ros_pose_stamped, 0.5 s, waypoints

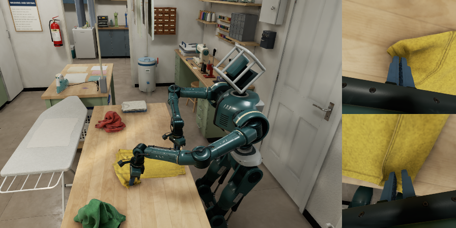R 375 -31 897, 0 0 -100, 43 -90 0, 12. L 666 199 896, 27 0 -96, 1 -100 1, 3. Base. Camera 639 1154 1790, -16 -88 -46, -99 17 2
right_pose: {position: {x: 0.3753, y: -0.0308, z: 0.8967}, orientation: {x: 0.975, y: 0.221, z: -0.001, w: 0.000}}
right_gripper: {position: 0.0121}
left_pose: {position: {x: 0.6663, y: 0.1992, z: 0.8961}, orientation: {x: 0.991, y: 0.004, z: 0.134, w: 0.003}}
left_gripper: {position: 0.0035}
base: {forward: 0.0000, left: 0.0000, turn_left: 0.000}

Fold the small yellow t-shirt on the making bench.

right_pose: {position: {x: 0.3796, y: -0.0768, z: 0.8948}, orientation: {x: 0.960, y: 0.279, z: 0.000, w: 0.002}}
left_pose: {position: {x: 0.6656, y: 0.2001, z: 0.8921}, orientation: {x: 0.991, y: 0.003, z: 0.131, w: 0.001}}
left_gripper: {position: 0.0060}
base: {forward: 0.0000, left: 0.0002, turn_left: 0.000}
